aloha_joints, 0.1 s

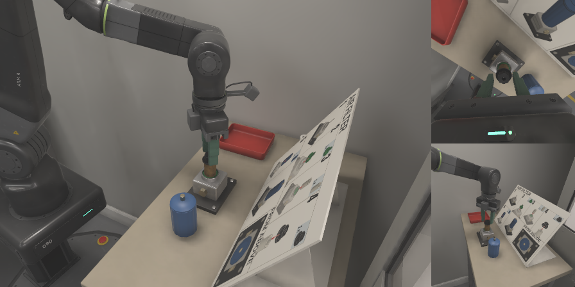R joints -33 27 79 0 74 163, 499 209 1003, 0 0 -100, 77 -64 0, 39. Torso joints 384. Camera 815 -247 1443, -44 67 -60, 83 55 0
[-0.579, 0.464, 1.380, -0.005, 1.299, 2.847, 0.36, 0.384]

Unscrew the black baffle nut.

[-0.580, 0.461, 1.381, -0.005, 1.300, 2.848, 0.00, 0.384]
